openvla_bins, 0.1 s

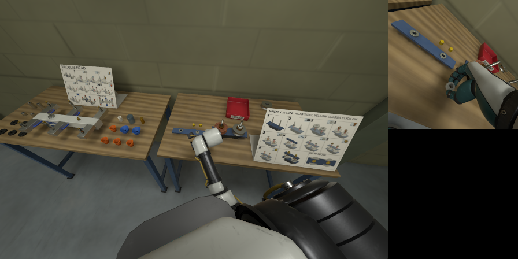R 78 79 788, 0 65 76, 11 -76 64, 18, tips 15 29 124, 24 63 125, 6 61 125, -10 43 56, -22 42 51. Base. Head -22 50. Camera 692, 0 -64 -77

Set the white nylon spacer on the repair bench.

128 129 129 128 128 128 9 128 128 128 128 128 128 128 128 128 128 128 128 128 128 128 128 128 128 128 128
